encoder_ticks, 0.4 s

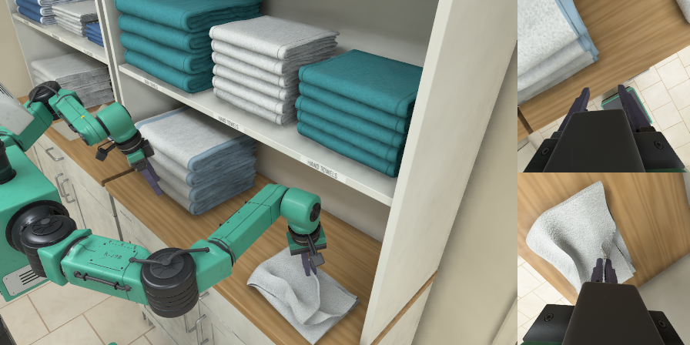R joints 89 71 -85 81 87 -80 -43, 530 -459 80, 23 0 -97, 78 -60 19, 3. L joints 108 36 -87 131 91 -85 71, 402 2 161, 30 -11 -95, -42 -91 -2, 54. Torso joints 681. Camera -37 -865 810, 58 60 -55, 72 -69 0
3061,2852,1079,2968,3034,1134,1561,3,3274,2452,1053,3537,3086,1077,2859,54,681

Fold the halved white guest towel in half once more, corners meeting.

3087,2868,1040,2943,3016,1223,1772,6,3278,2452,1051,3536,3088,1078,2858,54,680
